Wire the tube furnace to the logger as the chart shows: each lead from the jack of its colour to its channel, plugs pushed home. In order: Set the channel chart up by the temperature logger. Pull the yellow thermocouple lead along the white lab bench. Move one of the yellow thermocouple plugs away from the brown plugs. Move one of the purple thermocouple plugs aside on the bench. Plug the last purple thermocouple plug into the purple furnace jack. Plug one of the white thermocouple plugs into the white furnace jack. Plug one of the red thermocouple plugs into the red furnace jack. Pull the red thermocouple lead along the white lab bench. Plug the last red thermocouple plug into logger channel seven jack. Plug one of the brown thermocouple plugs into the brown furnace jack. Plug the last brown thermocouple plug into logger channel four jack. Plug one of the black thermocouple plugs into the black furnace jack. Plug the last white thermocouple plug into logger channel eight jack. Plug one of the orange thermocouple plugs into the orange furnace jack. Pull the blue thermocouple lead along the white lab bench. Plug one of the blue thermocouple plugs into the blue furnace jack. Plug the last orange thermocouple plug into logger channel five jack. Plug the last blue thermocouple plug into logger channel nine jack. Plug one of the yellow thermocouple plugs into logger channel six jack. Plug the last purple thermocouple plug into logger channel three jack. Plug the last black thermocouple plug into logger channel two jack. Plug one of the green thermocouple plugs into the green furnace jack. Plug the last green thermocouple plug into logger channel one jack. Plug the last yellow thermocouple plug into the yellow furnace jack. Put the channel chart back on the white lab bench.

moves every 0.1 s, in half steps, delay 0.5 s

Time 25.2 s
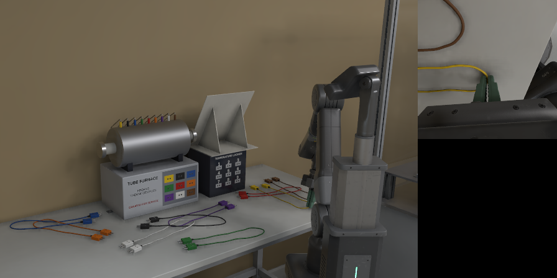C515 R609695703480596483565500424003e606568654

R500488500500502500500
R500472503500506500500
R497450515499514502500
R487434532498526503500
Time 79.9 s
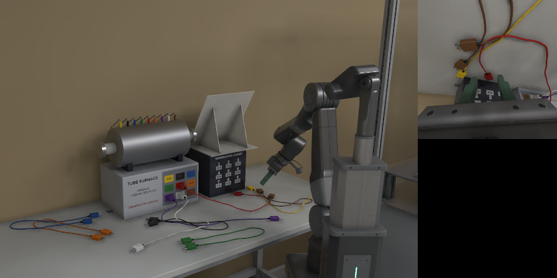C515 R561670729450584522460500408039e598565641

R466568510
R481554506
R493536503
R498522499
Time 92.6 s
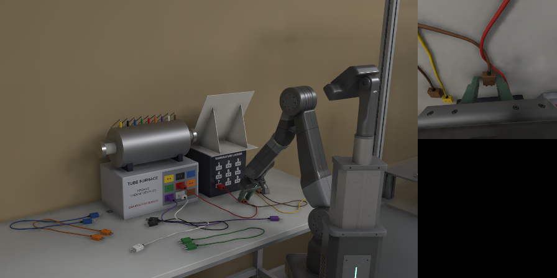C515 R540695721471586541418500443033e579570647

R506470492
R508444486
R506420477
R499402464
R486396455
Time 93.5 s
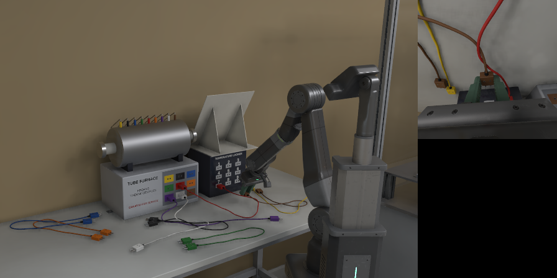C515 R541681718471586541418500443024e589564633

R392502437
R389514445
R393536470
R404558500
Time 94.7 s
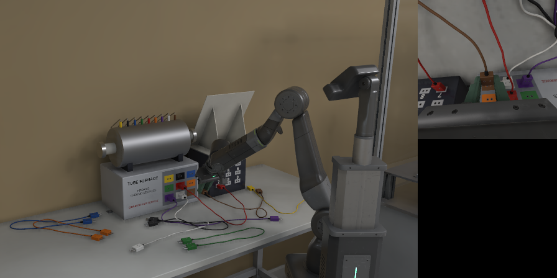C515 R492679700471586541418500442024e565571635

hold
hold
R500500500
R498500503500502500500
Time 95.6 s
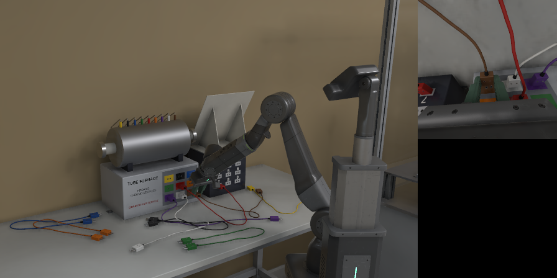C515 R487683708470586541418499442024e560575639

R496498509
R493498510
R492498511
R492498511
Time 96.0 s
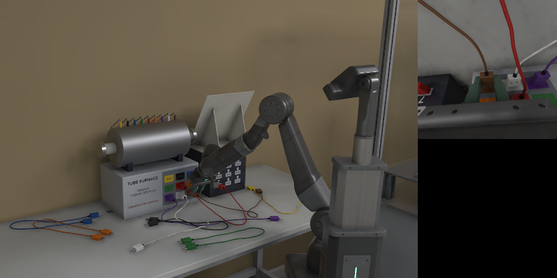C515 R486683709470586541418499443024e558576640

R491498513
R489498515
R489498515
hold
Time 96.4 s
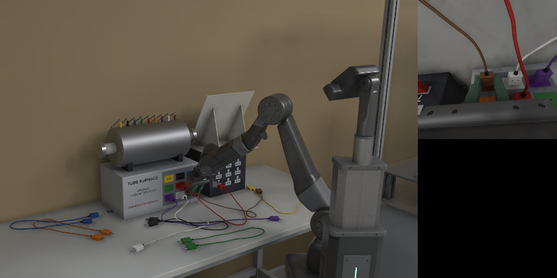C515 R485683711471586541418499443024e558576641

hold
hold
R502498501
R506498495
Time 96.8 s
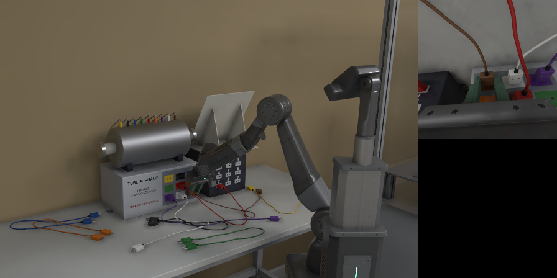C515 R484683712471587540418500443024e557577642

R507498493
hold
R506498495
hold
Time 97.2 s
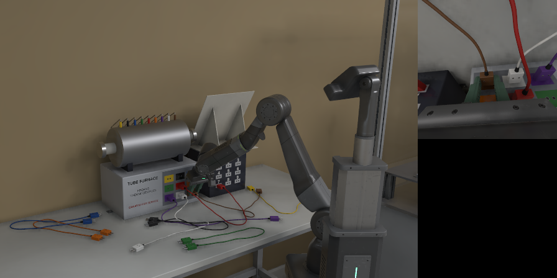C515 R484683712471587541418499443024e557577642

R501498498500500500500
hold
hold
hold
R501498498
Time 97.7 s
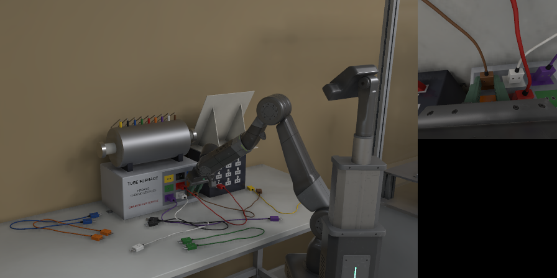C515 R484683712470586542418499443024e557577641

hold
hold
hold
R501498498500500500515
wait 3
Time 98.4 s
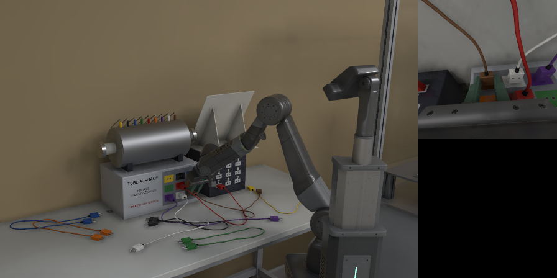C515 R484683712470586542418499443024e557577641

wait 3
R506492495
R509482487498500499500
R518462478
R526442474500502500500
R547428482500506500500
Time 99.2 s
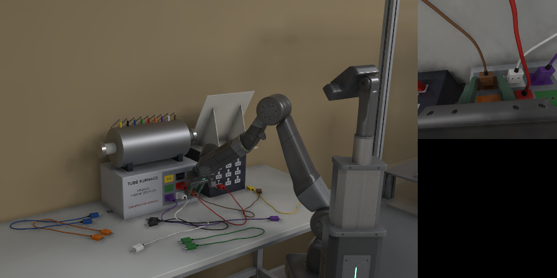C515 R484683712470586542418499443039e557577641

R572424495498508499500
R594438516500512500500
R609460534500514500500
R615480549501516498500
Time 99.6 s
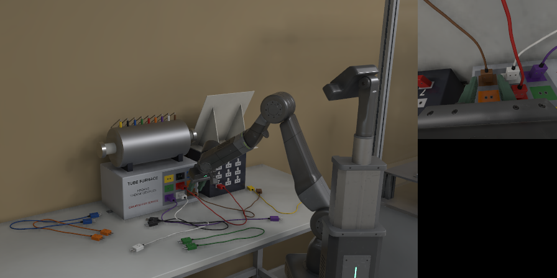C515 R487676709470586541418499443039e563573637

R612492556500516497500
R610496557498516499500
R611494555500516500500
R615496553501516498500
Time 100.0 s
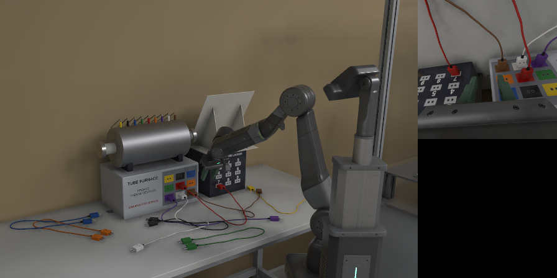C515 R505664711474586543414499450039e579566632

R616502554501516498500
R612510556501516498500
R606520562501516498500
R588540559501514498500
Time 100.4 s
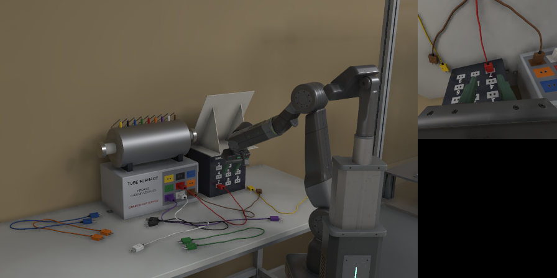C515 R529662723479587546408499460039e587564632

R569562552501512498500
R542572540500508500500
R521568530500506500500
R506552516
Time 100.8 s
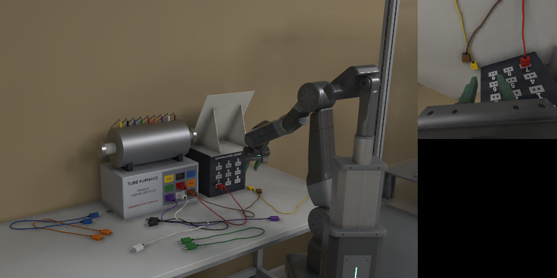C515 R552664735485586548404499470039e592564636

R500534507
R500516503
hold
R501500498
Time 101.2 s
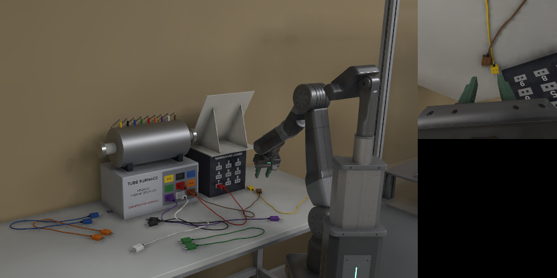C515 R562678744488587548403499477039e589568648

hold
R501498498500500500492
R500502500500506500500
R496508502500514500500
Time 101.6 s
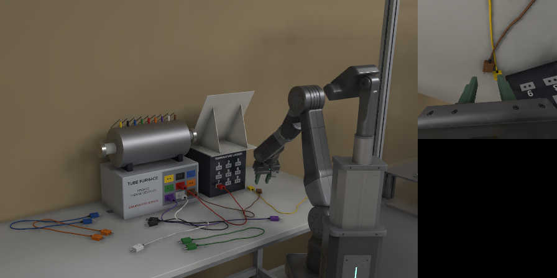C515 R562683745488586549403500477039e587569652

R492520504500522500500
R490530510500532500500
R492536511500530500500
R496536512501518498500
R499528509500508500500
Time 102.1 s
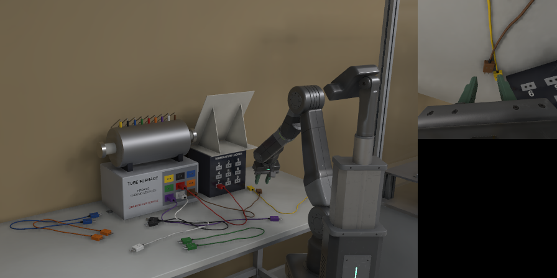C515 R562684746491587549402500482038e586570652

R499518504
R500508500
hold
hold
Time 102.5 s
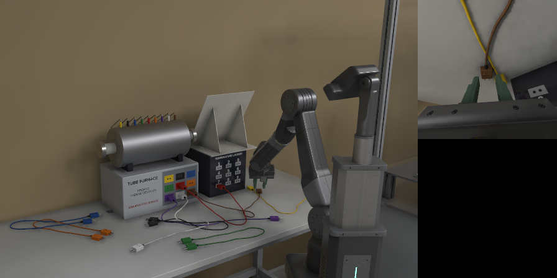C515 R560691748501587550400501501031e580574659

R501498498500500500469
hold
hold
hold
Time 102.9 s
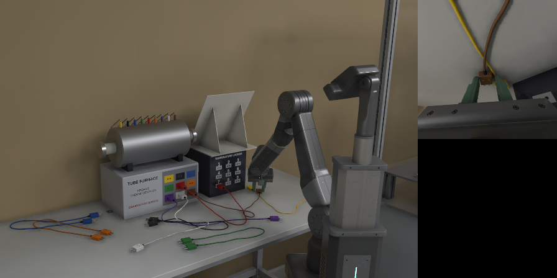C515 R560694749501587549400500502031e579576661

hold
hold
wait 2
R504486495
R504468491
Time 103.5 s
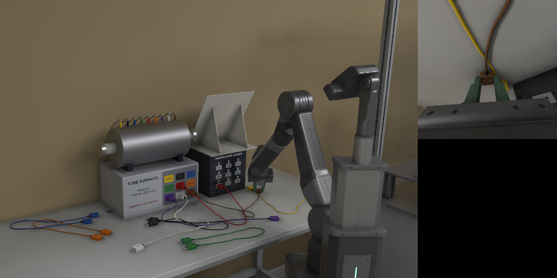C515 R560694749501587549400500502024e579576661

R504440481502498501500
R498416472500496500500
R486398458500490500500
R469396448500482500500
R444414435500470500500
R417438428499458502500
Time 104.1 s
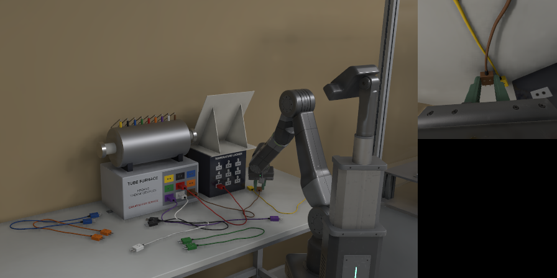C515 R560687747501587550400500501024e582573656

R395466424499450502500
R384490429499446502500
R387518451499450502500
R402538479499458502500
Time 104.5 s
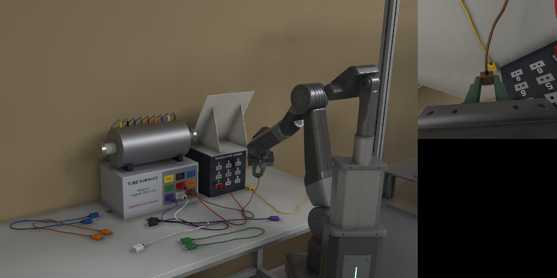C515 R553667736494586550401500488024e589565638

R429542513499474502500
R454532536499488502500
R474520536
R486508522
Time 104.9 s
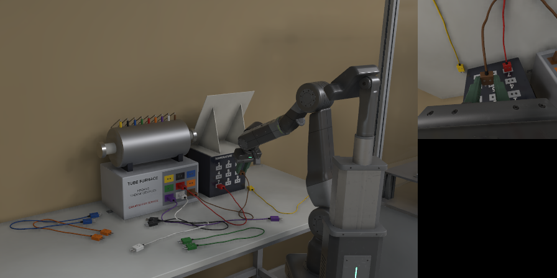C515 R530664723476587544411500453024e588564633

R496500509502498501500
R500500503
hold
hold
